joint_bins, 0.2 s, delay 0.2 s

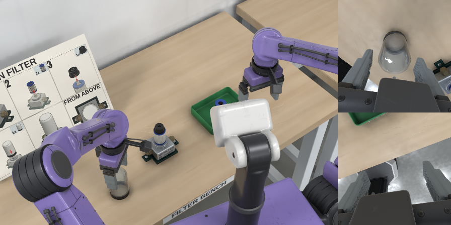R joints 163 44 23 108 -21 -92 57, 459 -297 203, 0 0 -100, 0 -100 0, 94. L joints 145 19 31 110 -24 -62 113, 462 138 94, 0 0 -100, 78 -63 0, 73. Torso joints 655. Base. Camera -369 321 1300, 61 -25 -75, -40 -92 -2

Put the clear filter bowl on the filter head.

128 128 128 128 128 128 128 254 124 124 124 128 126 137 133 186 128 128 128 128
